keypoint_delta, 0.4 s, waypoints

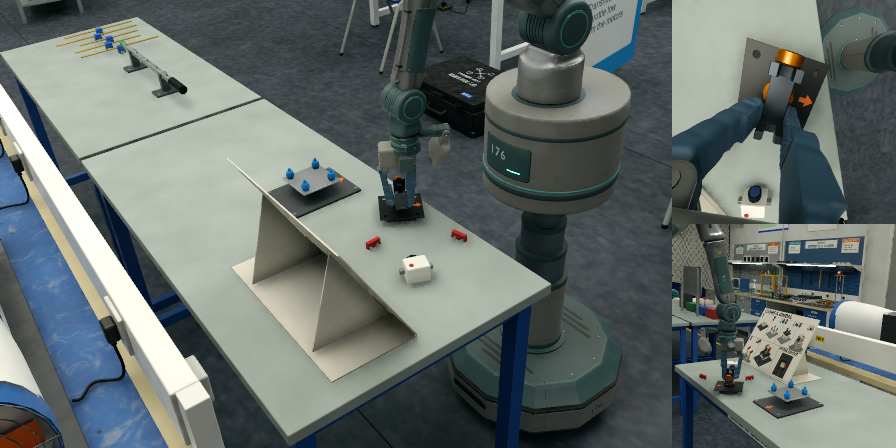R 89 865 1341, 0 100 0, 100 0 -1, 27. Base. Camera 915, -5 56 82, 100 9 0

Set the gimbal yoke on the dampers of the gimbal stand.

R491413506509501498490501502 B500500500
